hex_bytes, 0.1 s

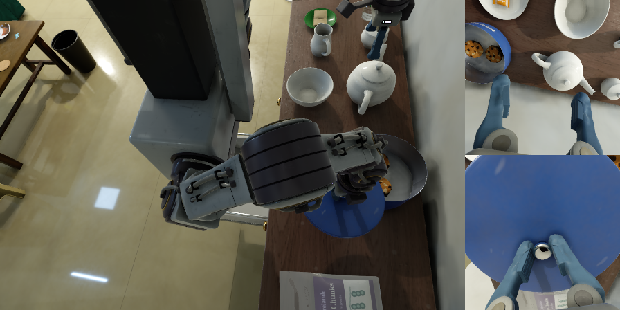R 174 661 200, -1 100 -1, 100 1 10, 16. L 254 482 503, 0 100 0, 16 0 99, 72. Base. Camera 1605, -13 89 43, 99 14 0

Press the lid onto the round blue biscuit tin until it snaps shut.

88C8F37FE8057FF888E19800800800800800800000800800800
